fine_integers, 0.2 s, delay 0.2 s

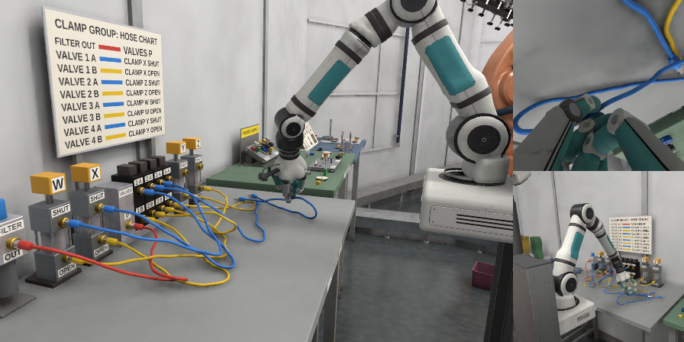R 539 -13 62, 10 -36 -93, 11 -92 37, 16, tips 0 -10 149, -20 6 93, 17 23 147, -6 8 148, 12 4 124. Base. Camera 160 1069 393, 40 -89 -22, -91 -41 1
53912,-1264,6217,27557,1836,1146,1607,0,-956,14880,-2005,626,9317,1670,2308,14688,-617,793,14809,1249,390,12369,0,0,0

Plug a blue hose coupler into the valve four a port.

53919,-1095,6180,27613,1775,1166,107,0,-475,14628,-2002,616,9343,1657,2304,14692,-358,381,14581,1299,456,12217,-1,-1,0
